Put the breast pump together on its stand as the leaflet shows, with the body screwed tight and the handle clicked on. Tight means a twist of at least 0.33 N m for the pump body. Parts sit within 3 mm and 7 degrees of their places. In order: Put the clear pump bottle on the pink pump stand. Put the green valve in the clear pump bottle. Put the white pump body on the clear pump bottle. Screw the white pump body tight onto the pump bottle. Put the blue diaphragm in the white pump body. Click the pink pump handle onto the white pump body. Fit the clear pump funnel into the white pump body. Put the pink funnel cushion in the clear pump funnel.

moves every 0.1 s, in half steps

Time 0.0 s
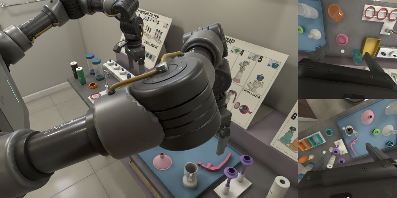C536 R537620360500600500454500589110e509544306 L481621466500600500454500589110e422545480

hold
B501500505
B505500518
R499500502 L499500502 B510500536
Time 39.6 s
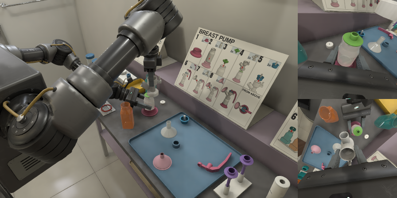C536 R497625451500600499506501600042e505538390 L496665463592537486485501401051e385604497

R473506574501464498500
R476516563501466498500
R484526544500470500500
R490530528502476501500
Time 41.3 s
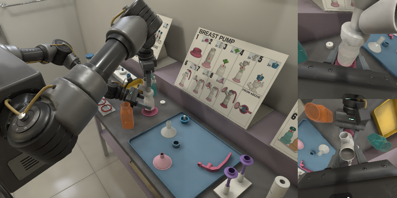C536 R492635464500600499477501597042e493546403 L496665463592537486485501401051e385604497

R499510502
R499508502
R500508500
R500506500
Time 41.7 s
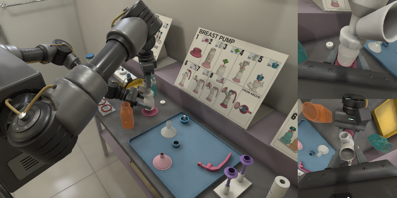C536 R492637464500600499477501597042e493547404 L496665463592537486485501401051e385604497

R501504498
hold
hold
R500500500 L498500499500500500504
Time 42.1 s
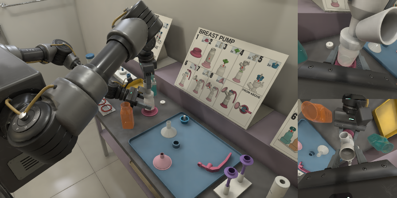C536 R492637464500600499477501597042e493547404 L496665463592537486485501401051e385604497

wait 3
L500500500
hold
hold
R500504500500516500500
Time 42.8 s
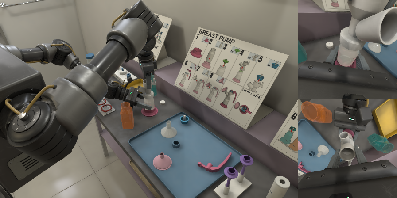C536 R492637464500600499477501597042e493547404 L496665463592537486485501401051e385604497

R500506500500532500500
R500506500500540500500
R500508500500542500500
R500508500500542500500
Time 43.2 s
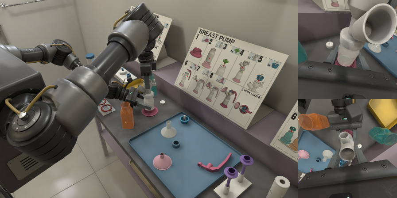C536 R492637464500600499499501600042e494549404 L496665463592537486485501401051e385604497

R500508500500542500500
R500508500500542500500
R500506500500542500500
R500506500500542500500
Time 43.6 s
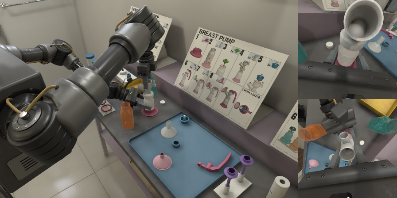C536 R492637464500600500530500595042e494551404 L496665463592537486485501401051e385604497

R500506500500542500500
R500506500500542500500
R500506500500542500500
R500508500500542500500e504506498
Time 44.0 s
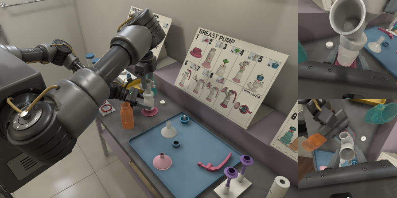C536 R492638464500600500555500583042e495552404 L496665463592537486485501401051e385604497

R500508500500542500500e501500498
R500508500500542500500
R500508500500542500500
R500508500500542500500e502506501
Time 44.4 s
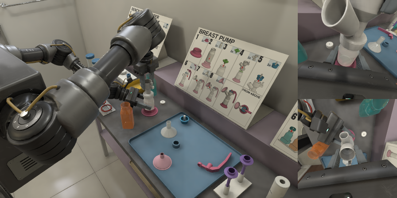C536 R492638464500600500576500565042e495553404 L496665463592537486485501401051e385604497

R500508500500542500500e499500502
R500508500500542500500e499500502
R500508500500540500500
R500508500500526500500
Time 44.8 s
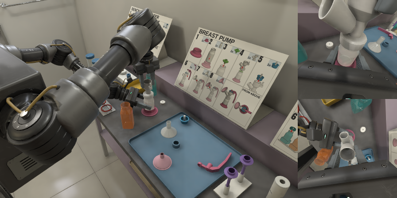C536 R492638464500600500591500542042e495552404 L496665463592537486485501401051e385604497

hold
R500506500500502500500
hold
hold
R500508500500516500500
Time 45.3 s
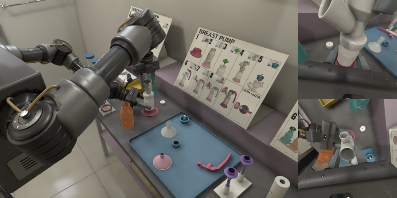C536 R492638464500600500592500540042e495553404 L496665463592537486485501401051e385604497

R500508500500530500500
R500508500500540500500e499500502
R502508501500540500500
R502508501500540500500
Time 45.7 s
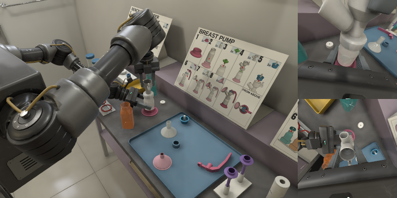C536 R492638464499600500599501515042e495552404 L496665463592537486485501401051e385604497

R500508500500540500500e503506500
R500508500500540500500e501500498
R500508500500540500500
R500508500500540500500
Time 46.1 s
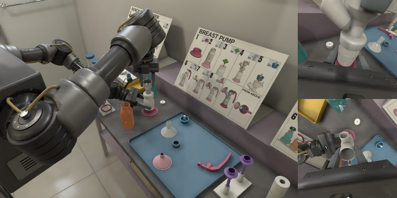C536 R492638464500600500599500489042e495553404 L496665463592537486485501401051e385604497

R500508500500540500500e502506501
R500508500500540500500e501500498
R500508500500542500500
R500506500500542500500
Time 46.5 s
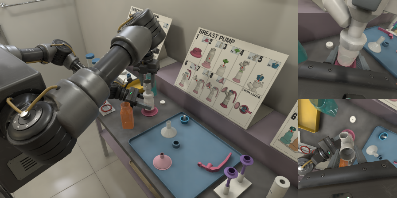C536 R492638464500600500593500463042e495553404 L496665463592537486485501401051e385604497

R502506501500540500500e499502502
R502506501500540500500
R499506502500540500500e497496500
R499506502500540500500
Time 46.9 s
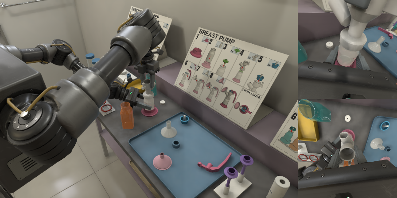C536 R492638464500600500580500440042e495553404 L496665463592537486485501401051e385604497

R500506500500540500500
R502506501500540500500e501500498
R502506501500542500500
R502506501500542500500
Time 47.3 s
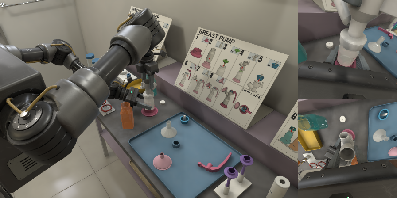C536 R493638464500600500560500420042e495552404 L496665463592538486485500401051e385604497

R502506501501540498500
R502506501501540498500e504504498
R502506501500540500500
R502506501500540500500e500500500
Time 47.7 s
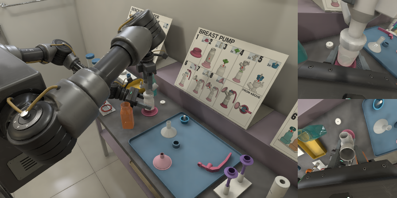C536 R493638464500600500538500407042e495553404 L496665463592538486485500401051e385604497

R502506501500538500500
R500506500501526498500
hold
hold
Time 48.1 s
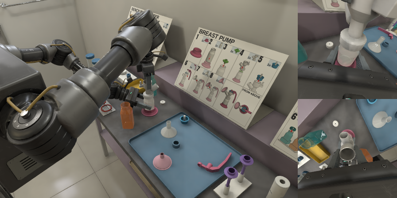C536 R493638464500600500524500403042e496553404 L496665463592537486485501401051e385604497

R502506501
hold
R502506501500508500500
R502506501500522500500e498496499
R502506501500536500500
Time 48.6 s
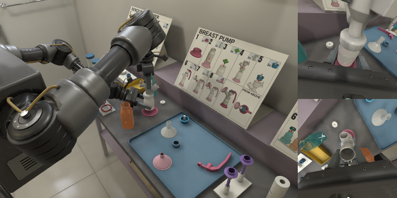C536 R493638464500600500515500401042e495553404 L496665463592538486485500401051e385604497

R500504500500540500500
R500504500501542498500
R500504500500540500500e501498498
R502504501500540500500
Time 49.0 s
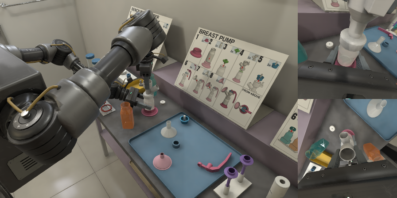C536 R493638464500600500488500401042e496553404 L496665463592538486485501401051e385604497

R500504500500540500500
R500504500500542500500e501502498
R500504500500542500500
R500504500500540500500e500494497
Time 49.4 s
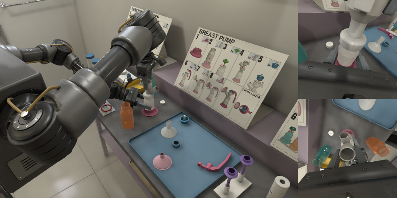C536 R493638463500600500461500408042e495553404 L496665463592538486485501401051e385604497

R501504498500540500500
R501504498500540500500
R501504498500542500500e503504500
R501504498500542500500
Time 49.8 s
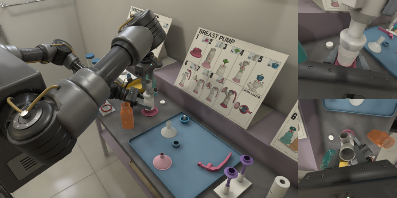C536 R493638463500600500438500421042e496553404 L496665463592538486485501401051e386604497

R501504498500542500500
R500504500500540500500e500502500
R502504501500540500500e497496500
R500504500500540500500
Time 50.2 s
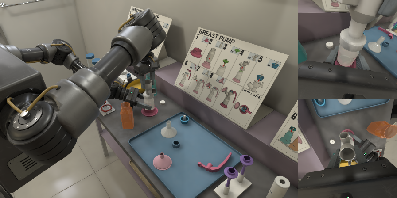C536 R492638463500600500420500441042e496553404 L496665463592538486485501401051e386604497

R500502500500542500500
R502502501500542500500e500502500
R502502501500540500500e497496500
R502502501501540498500
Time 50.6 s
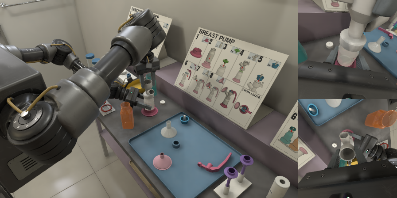C536 R492638463500600500407500464042e495553404 L496665463592538486485501401051e386604497

R500502500501542498500
R500502500500542500500
R500502500500540500500e500500500
R500502500500532500500
